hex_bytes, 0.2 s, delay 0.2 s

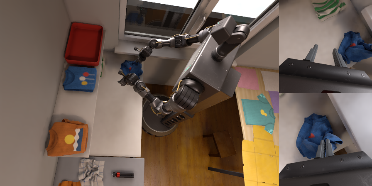R 164 1327 797, -29 95 11, 34 0 94, 5. L 27 1254 558, -36 87 35, 70 0 72, 50. Base. Camera 1434, 13 93 33, 99 -14 0

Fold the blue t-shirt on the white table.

7FE80C7F77E67ED817A767E17E37DA8168007DB8BA800800800
